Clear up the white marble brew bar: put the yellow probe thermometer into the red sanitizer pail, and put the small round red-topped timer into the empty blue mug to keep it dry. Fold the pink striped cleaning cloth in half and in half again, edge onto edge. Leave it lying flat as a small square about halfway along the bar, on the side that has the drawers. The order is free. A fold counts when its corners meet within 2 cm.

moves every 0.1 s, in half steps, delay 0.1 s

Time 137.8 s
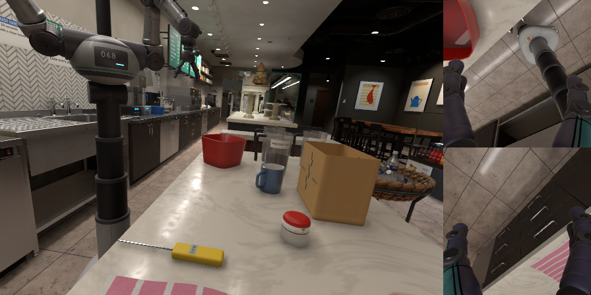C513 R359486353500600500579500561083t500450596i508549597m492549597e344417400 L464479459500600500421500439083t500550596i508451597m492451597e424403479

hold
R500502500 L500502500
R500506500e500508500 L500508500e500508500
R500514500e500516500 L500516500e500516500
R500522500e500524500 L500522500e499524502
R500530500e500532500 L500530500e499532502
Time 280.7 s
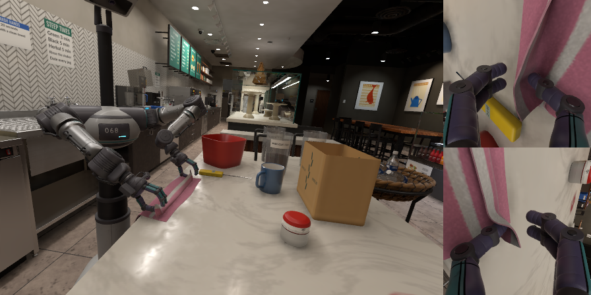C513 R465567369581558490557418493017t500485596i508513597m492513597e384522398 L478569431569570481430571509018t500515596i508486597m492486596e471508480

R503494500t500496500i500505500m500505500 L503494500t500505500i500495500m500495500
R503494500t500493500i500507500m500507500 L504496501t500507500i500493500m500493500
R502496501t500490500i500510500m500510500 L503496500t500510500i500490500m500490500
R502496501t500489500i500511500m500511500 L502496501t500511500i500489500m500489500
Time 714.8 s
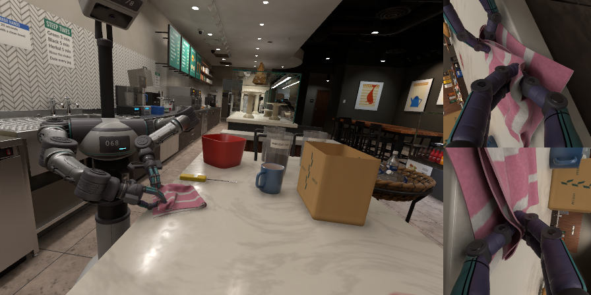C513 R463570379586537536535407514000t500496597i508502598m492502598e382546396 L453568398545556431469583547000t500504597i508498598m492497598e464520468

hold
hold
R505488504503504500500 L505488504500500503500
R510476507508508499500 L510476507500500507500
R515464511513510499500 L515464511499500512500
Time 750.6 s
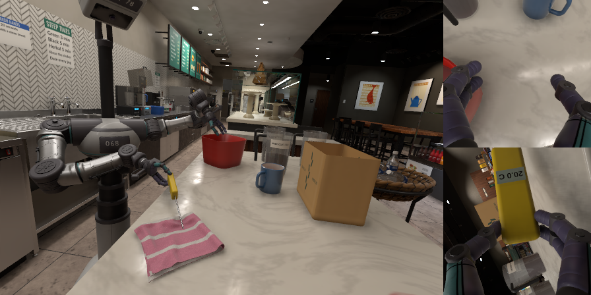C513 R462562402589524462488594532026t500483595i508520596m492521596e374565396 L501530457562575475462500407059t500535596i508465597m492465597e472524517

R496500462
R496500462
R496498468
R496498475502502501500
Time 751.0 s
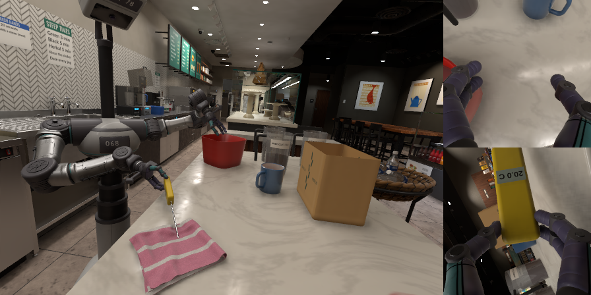C513 R461562394589524461488594532026t500483595i508520596m492521596e371563394 L501530457562575475462500407059t500535596i508465597m492465597e472524517

R499500487
hold
R500500500
hold
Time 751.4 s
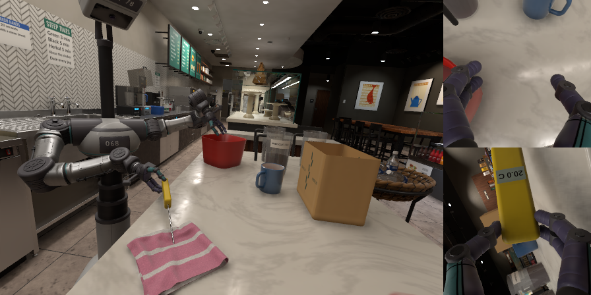C513 R461562391589524460488594532026t500483595i508520596m492521596e371563393 L501530457562575475462500407059t500535596i508465597m492465597e472524517

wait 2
R505500494500504500500
R513500485500510500500
R521500478502516501500
R524500473502520501500
R526500472503520500500
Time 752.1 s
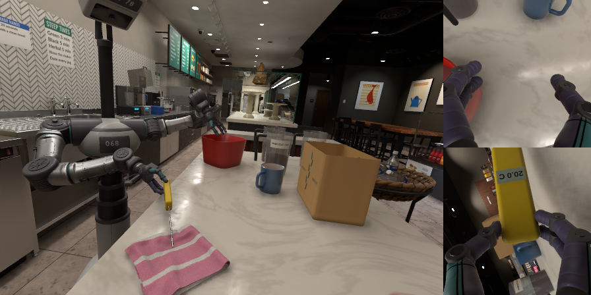C513 R464562388585524453491594533026t500483595i508520596m492521596e376562396 L501530457562575475462500407059t500535596i508465597m492465597e472524517

R524498470501520498500
R521498468500520500500
R518500466502518501500
R518500466502516501500
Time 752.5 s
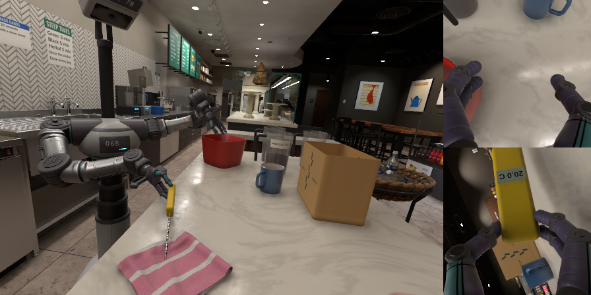C513 R469562381577524441496594533026t500483595i508520596m492521596e382560400 L501530457562575475462500407059t500535596i508465597m492465597e472524517

R516498467502514501500
R514500471501512498500
R511500478501510498500
R507500488
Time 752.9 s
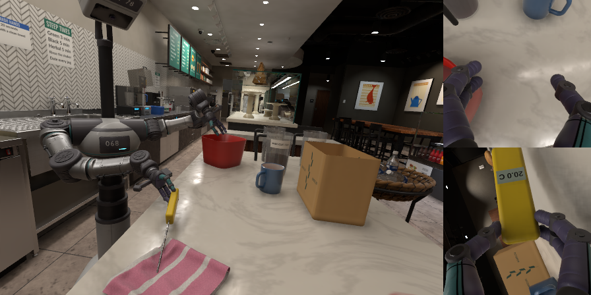C513 R473562374571524434500594534026t500483595i508520596m492521596e387557404 L501530457562575475462500407059t500535596i508465597m492465597e472524517

R502500497502502501500
hold
hold
R496500492500502500500
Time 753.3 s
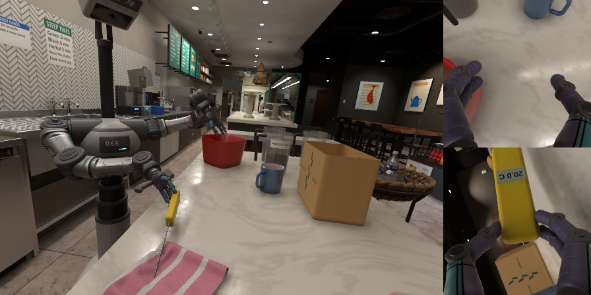C513 R473562373570524433500594534026t500483595i508520596m492521596e388556404 L501530457562575475462500407059t500535596i508465597m492465597e472524517

R493500485500504500500
R494498478503506500500
R492498474503506500500
R490500473500506500500
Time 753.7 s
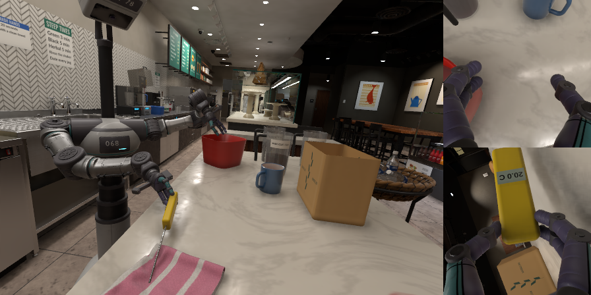C513 R472562369568524431501594534026t500483595i508520596m492521596e388556404 L501530457562575475462500407059t500535596i508465597m492465597e472524517

R492500474500506500500
R494500478
R495498484503504500500
R497492490
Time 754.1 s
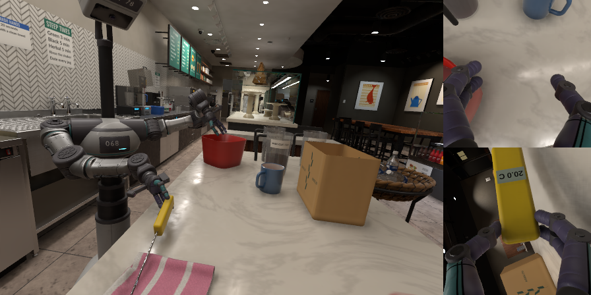C513 R471562365566524429502594534026t500483595i508520596m492521596e388555403 L501530457562575475462500407059t500535596i508465597m492465597e472524517

R498486499
R499484502
R500484503
R501482506
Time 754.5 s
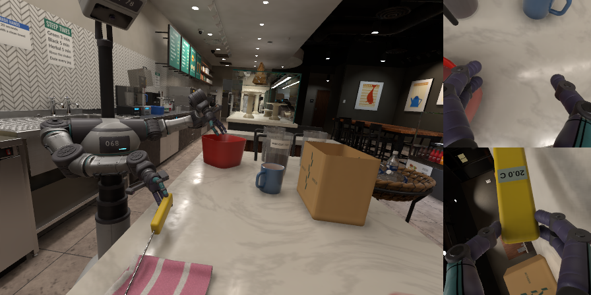C513 R471559364565525428503594534026t500483595i508520596m492521596e388553403 L501530457562575475462500407059t500535596i508465597m492465597e472524517

R499484504t500524490i500472486m500481494
R499490502t500521492i500474488m500484495
hold
Rt500524490i500476488m500486495
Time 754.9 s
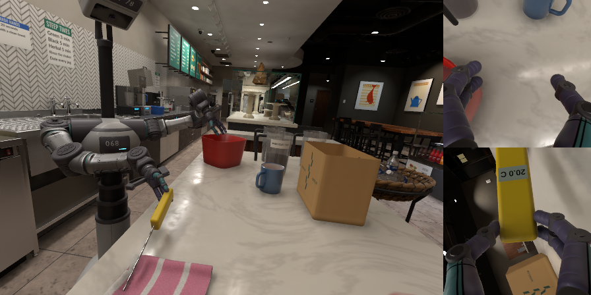C513 R471557365565525428503594535026t500481596i508518596m492519596e388552403 L501530457562575475462500407059t500535596i508465597m492465597e472524517

hold
R502498501
R504490505
R506482512499498502500t500526489i500477490m500487497
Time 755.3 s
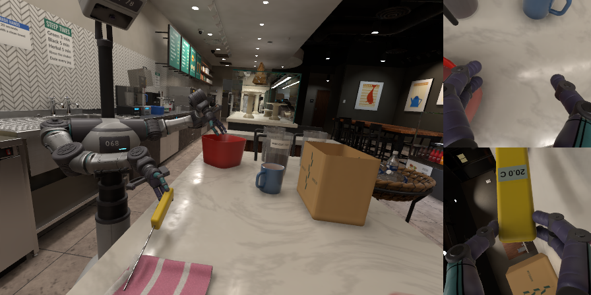C513 R471556365565525428502594535026t500481596i508518595m492519595e388552403 L501530457562575475462500407059t500535596i508465597m492465597e472524517

R513482519499494502500
R521488525500490500500t500527487i500476489m500486496
R529496528500488500500t500530484i500474487m500483494
R530502530500486500500t500532481i500472485m500480492
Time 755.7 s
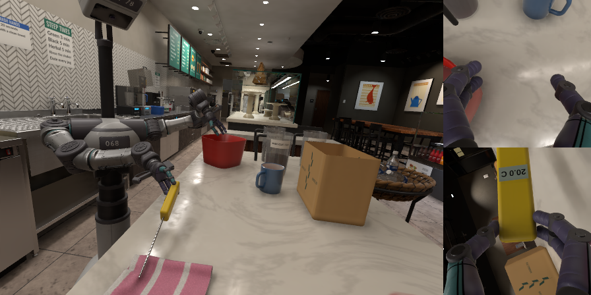C513 R474554369568525431500594535026t500481596i508518595m492519595e390550404 L501530457562575475462500407059t500535596i508465597m492465597e472524517

R523508522498490499500t500533479i500471484m500479492
R513512512498494499500
R507518508t500533480
R502520501
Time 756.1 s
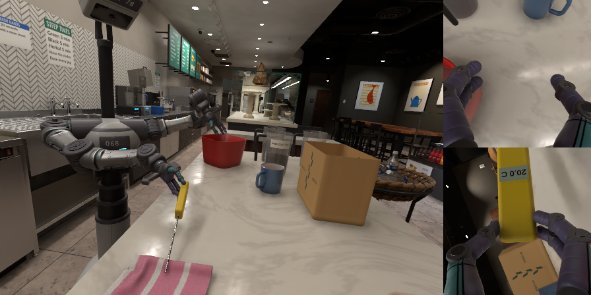C513 R479556374573524436498594534026t500482596i508518595m492519595e393550408 L501530457562575475462500407059t500535596i508465597m492465597e472524517

R500522500
R498520499
R498518499
R500514497
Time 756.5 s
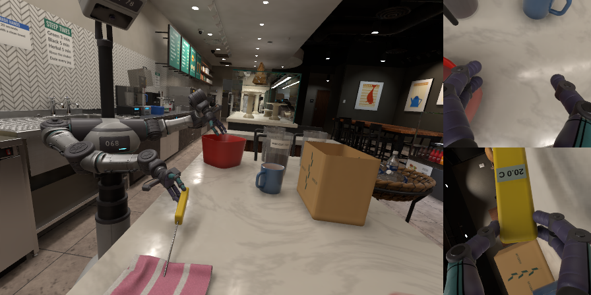C513 R479561373573524436498594533026t500482596i508518595m492520596e393552409 L501530457562575475462500407059t500535596i508465597m492465597e472524517

R497508490
R490502483503498500500
R486500472
R483500465502496501500
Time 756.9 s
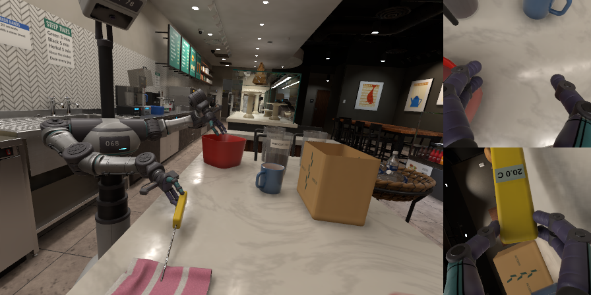C513 R477562370574524437498594533026t500482596i508518595m492520596e391553407 L501530457562575475462500407059t500535596i508465597m492465597e472524517

R483500465502496501500
R483500465
R482500464503498500500
R483500465503496500500
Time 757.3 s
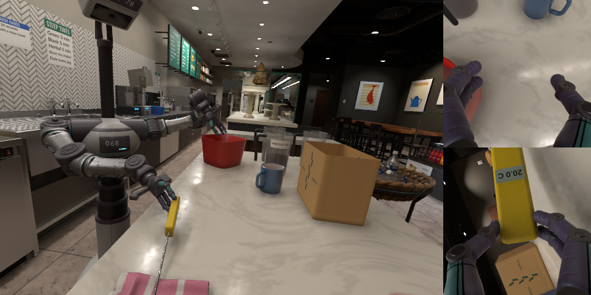C513 R474562363575524438497594533026t500482596i508518596m492520596e389553404 L501530457562575475462500407059t500535596i508465597m492465597e472524517

R485500469
R489500477
R494498488
hold
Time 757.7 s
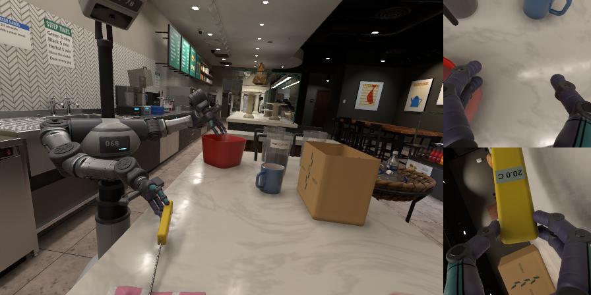C513 R472562358576524439497594533026t500482596i508519596m492520596e387552402 L501530457562575475462500407059t500535596i508465597m492465597e472524517

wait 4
R500502500
hold
R499502502
hold
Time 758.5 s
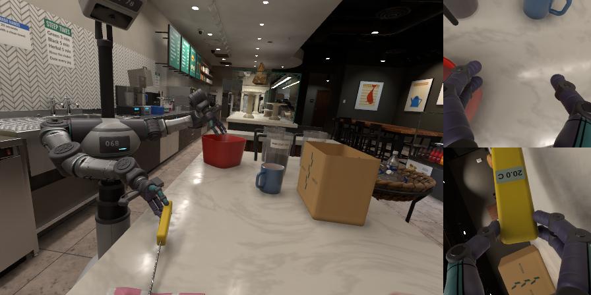C513 R472562358576524439497594533026t500482596i508519596m492520596e387552401 L501530457562575475462500407059t500535596i508465597m492465597e472524517

R500500500
hold
hold
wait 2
R500500500502498501500
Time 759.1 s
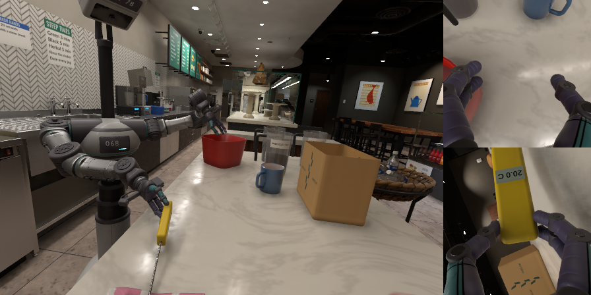C513 R472562358576524439497594533026t500482596i508519596m492520596e387552402 L501530457562575475462500407059t500535596i508465597m492465597e472524517

Re495486496
Re498476493
Re499476494
Re498476496
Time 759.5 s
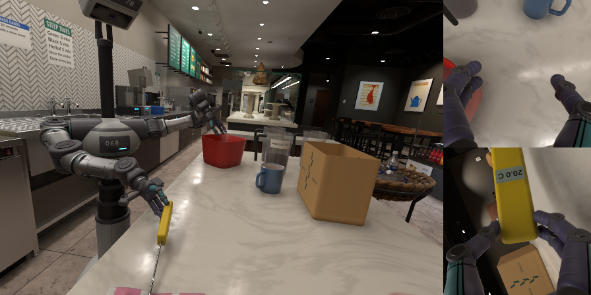C513 R472562358576524440496594533026t500482596i508519596m492520596e387548401 L501530457562575475462500407059t500535596i508465597m492465597e472524517

Re500476497
Re500476500
R497500500e501478498
R492500494501496498500e494486491
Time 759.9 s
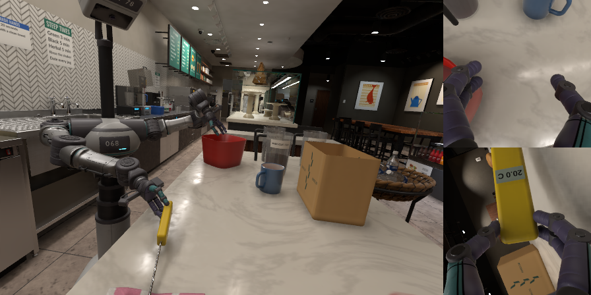C513 R472562358576524440496594533026t500482596i508519596m492520596e387543400 L501530457562575475462500407059t500535596i508465597m492465597e472524517

R489502487501492498500t500532480i500471485m500478491
R487502481500490500500
R484504478502488501500
R482504477502486501500
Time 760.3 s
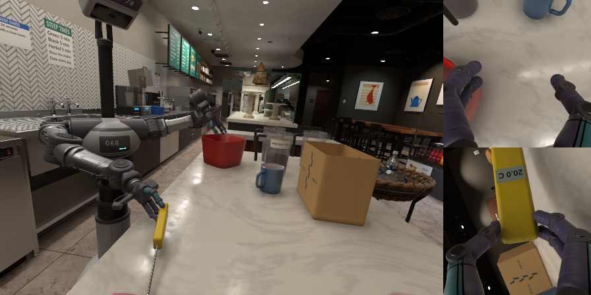C513 R469562354580524446494594532026t500483596i508519596m492521596e384543398 L501530457562575475462500407059t500535596i508465597m492465597e472524517

R482502477500486500500
R482502477500486500500
R482504477500486500500
R483504475500488500500
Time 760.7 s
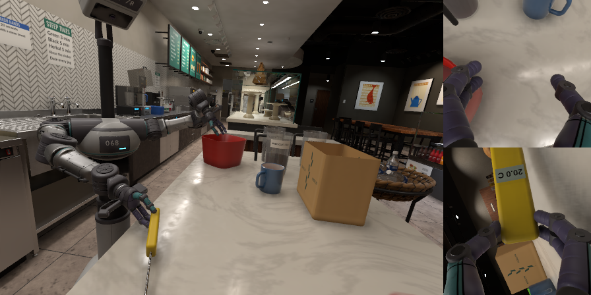C513 R466563349586523454491595531026t500483596i508519596m492521596e382543396 L501530457562575475462500407059t500535596i508465597m492465597e472524517

R484504478500488500500
R486502482500488500500
R488498486502492501500
R492492497503496500500
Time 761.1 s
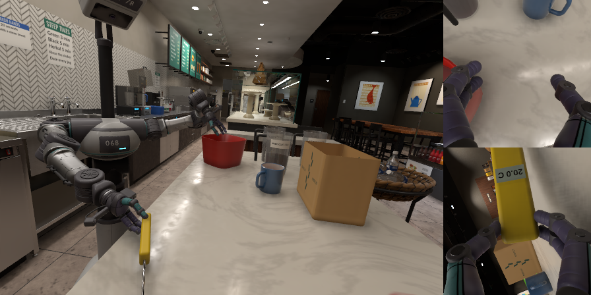C513 R463563345589523460489595529026t500483596i508519596m492521596e383543396 L501530457562575475462500407059t500535596i508465597m492465597e472524517

R495486504
R496482505
R498482506
R498482506
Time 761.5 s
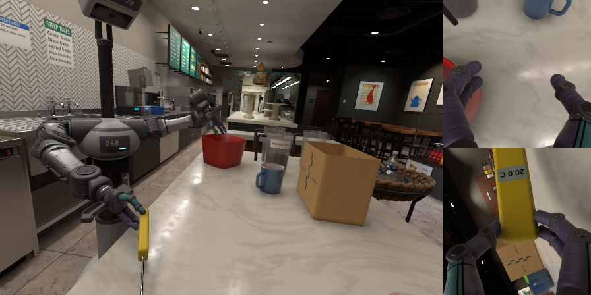C513 R463560346589523461489595530026t500483596i508519596m492520596e380540394 L501530457562575475462500407059t500535596i508465597m492465597e472524517

R495484506t500528484i500472487m500480493
Rt500523489i500476490m500485495
R499496502
hold
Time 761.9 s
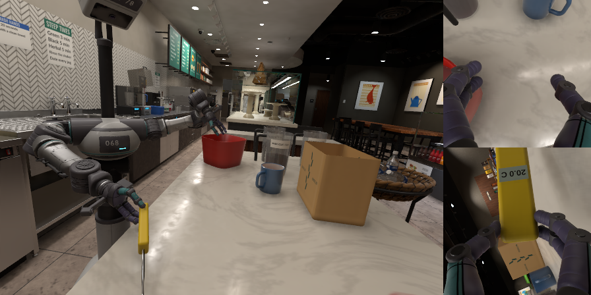C513 R462558346589523461489595530026t500483596i508520596m492521596e378538393 L501530457562575475462500407059t500535596i508465597m492465597e472524517

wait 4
R498498499
hold
hold
R499500509497502500500
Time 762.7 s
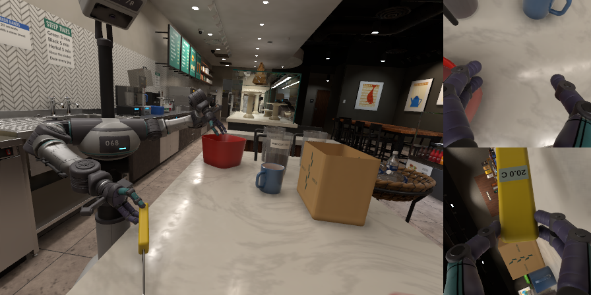C513 R462558346589523461489595530026t500483596i508520596m492521596e378538393 L501530457562575475462500407059t500535596i508465597m492465597e472524517

R497496520496504499500
R496494529496504499500
R496494536494506498500
R496502539496506499500t500526486i500473488m500482494
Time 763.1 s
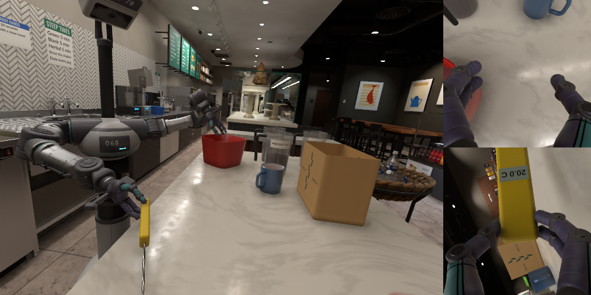C513 R461557352588521457490596527026t500483596i508520596m492521596e372540389 L501530457562575475462500407059t500535596i508465597m492465597e472524517

R497506538497506498500t500529483i500471486m500479493
R498512526498506499500t500531480i500469484m500477491
R498516513
R497516500
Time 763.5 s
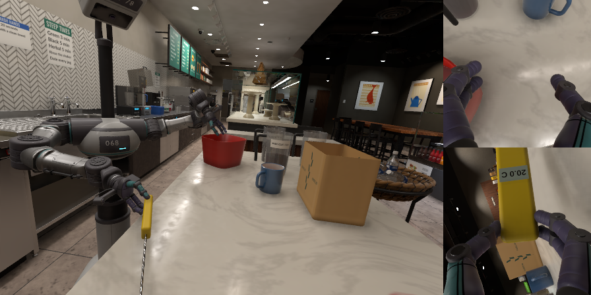C513 R461559357586520454492596526026t500483596i508520596m492520596e370544388 L501530457562575475462500407059t500535596i508465597m492465597e472524517

R499514492
R499508484
R499502482500498500500
R497500478
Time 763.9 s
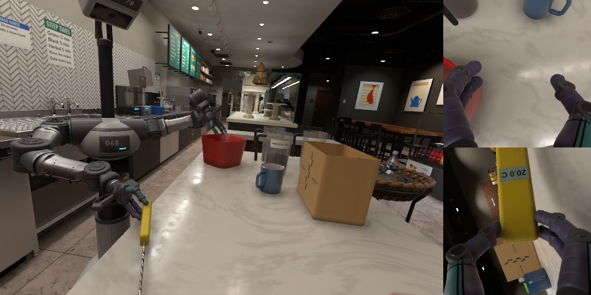C513 R461562355586520454492596526026t500483596i508520596m492520596e370546389 L501530457562575475462500407059t500535596i508465597m492465597e472524517

R497500478
R498498479
R498498479498498499500
R497498480
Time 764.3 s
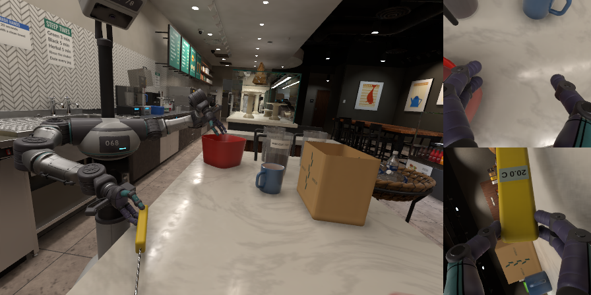C513 R460562350587520455492596526026t500483596i508520596m492520596e372545389 L501530457562575475462500407059t500535596i508465597m492465597e472524517

R498500486
R498498493
hold
hold
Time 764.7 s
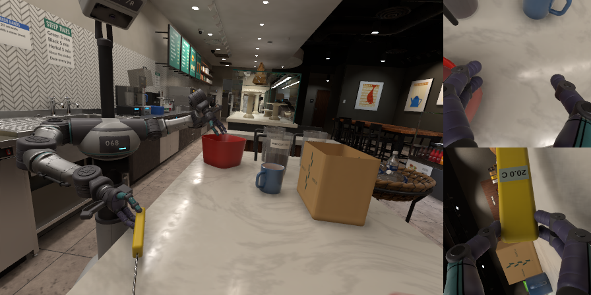C513 R460562348587519455492596526026t500483596i508520596m492520596e372545390 L501530457562575475462500407059t500535596i508465597m492465597e472524517

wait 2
R499500504
R497498510
R495498514
R495498516
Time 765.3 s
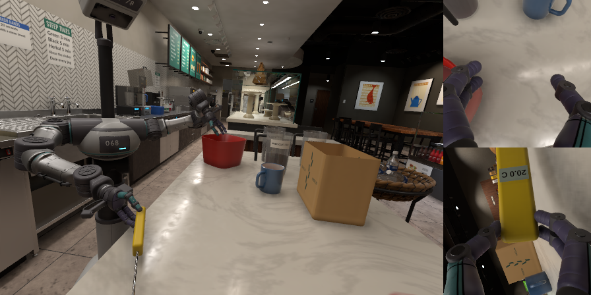C513 R459562349587520455492596526026t500483596i508520596m492520596e371545389 L501530457562575475462500407059t500535596i508465597m492465597e472524517

R494498518
R493498520
R493498520
R494498518
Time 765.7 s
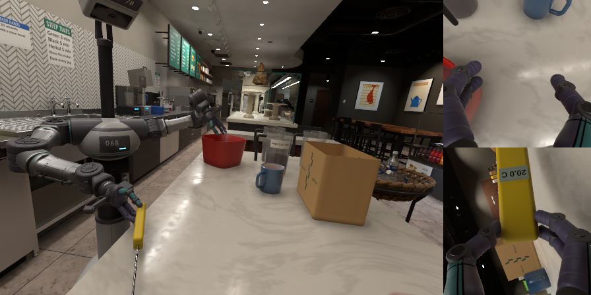C513 R458561354587520455492596526026t500483596i508520596m492520596e367546388 L501530457562575475462500407059t500535596i508465597m492465597e472524517

R494498518
R494498518
R495498516
R496498512
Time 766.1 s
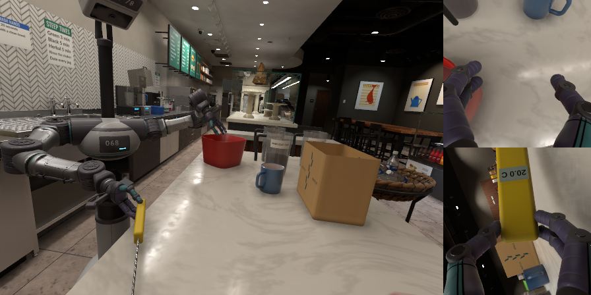C513 R457561357587520455492596526026t500483596i508520596m492520596e366547387 L501530457562575475462500407059t500535596i508465597m492465597e472524517

R498498506
hold
hold
R500492500
R500484497502500501500
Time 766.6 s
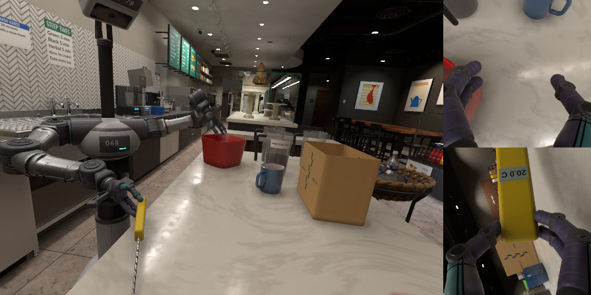C513 R457561358587520455492596526026t500483596i508520596m492520596e365547387 L501530457562575475462500407059t500535596i508465597m492465597e472524517

R502476494
R504474488503500500500
R506482482504500501500
R509490474
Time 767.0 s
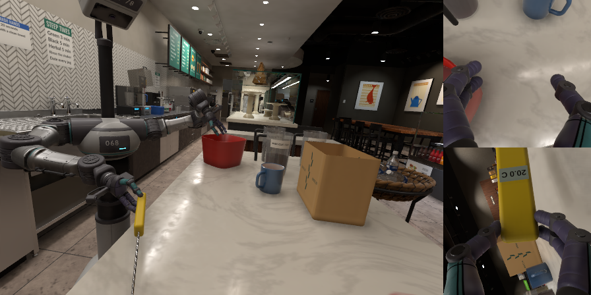C513 R457557357587520455491596527026t500483596i508520596m492520596e366543387 L501530457562575475462500407059t500535596i508465597m492465597e472524517

R510496473503500502500
R509498474
R504504481
R501512488501500498500
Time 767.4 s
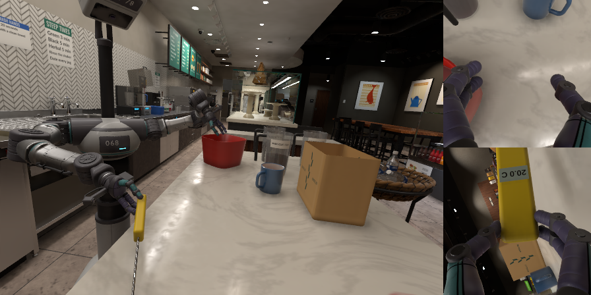C513 R459556351587523456490595529026t500483596i508520596m492520596e370539389 L501530457562575475462500407059t500535596i508465597m492465597e472524517

R501518496
R500520500
R498518499
R498518499
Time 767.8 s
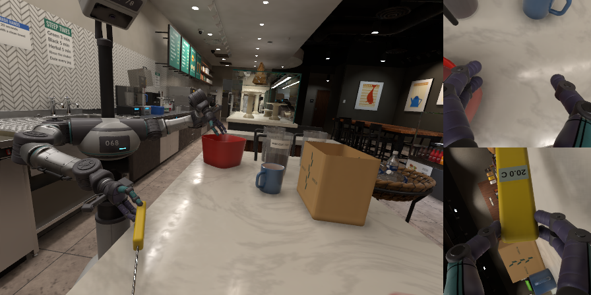C513 R460560350587522456490595530026t500483596i508520596m492521596e371543389 L501530457562575475462500407059t500535596i508465597m492465597e472524517

R500516500
R500514500
R499508494
R499504487502498501500
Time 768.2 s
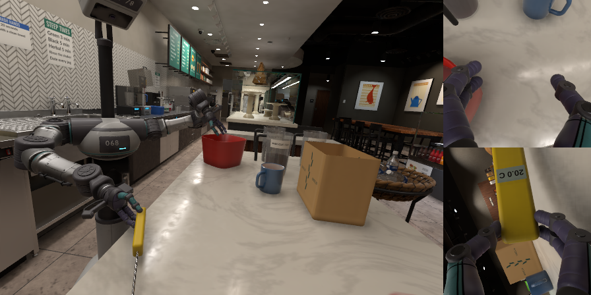C513 R460563349587522456491595529026t500483595i508520596m492521596e372545390 L501530457562575475462500407059t500535596i508465597m492465597e472524517

R499504482
R499502477500498500500
R499504474500498500500
R499502477502496501500
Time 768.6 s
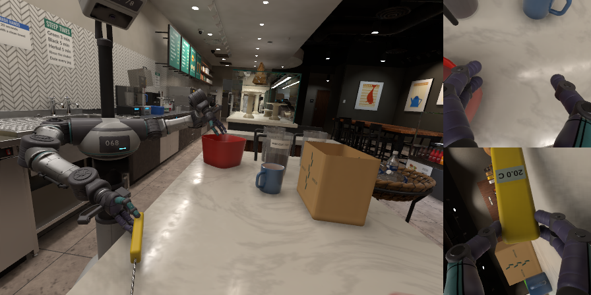C513 R460564345588522457490595529026t500484595i508520596m492521596e376544392 L501530457562575475462500407059t500535596i508465597m492465597e472524517

R498500479
R499496484500498500500
R499490494
R499484502
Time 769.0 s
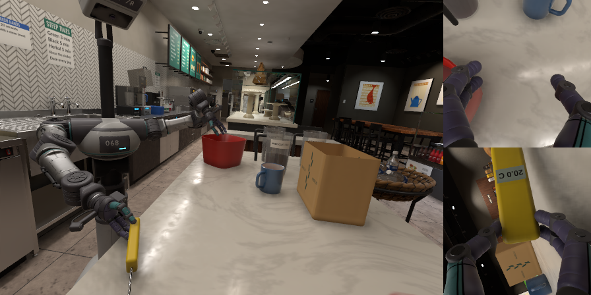C513 R460564341588522459489595528026t500484595i508520596m492521596e381544395 L501530457562575475462500407059t500535596i508465597m492465597e472524517

R496482505
R496480505
R496480505
R496482505
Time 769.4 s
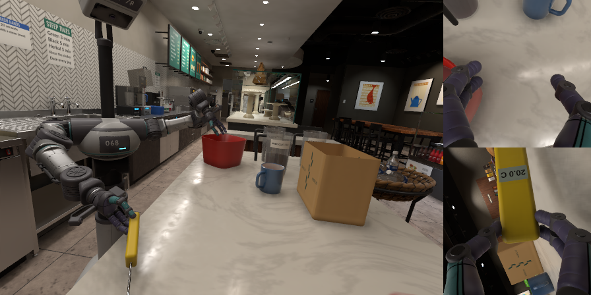C513 R459559342588522459489595529026t500484595i508520596m492521596e378539393 L501530457562575475462500407059t500535596i508465597m492465597e472524517

R499488504
hold
hold
hold
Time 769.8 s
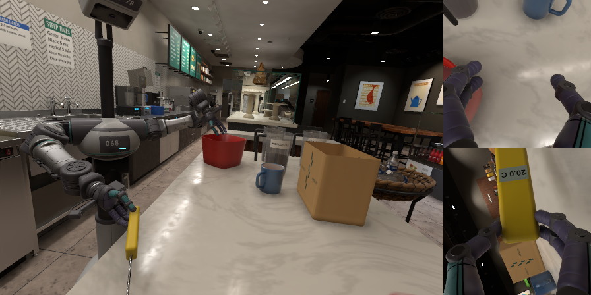C513 R459558342588522459489595529026t500484595i508520596m492521596e377538393 L501530457562575475462500407059t500535596i508465597m492465597e472524517

R497494510498500499500
R495486524
R493478537497500498500
R493472547494498498500
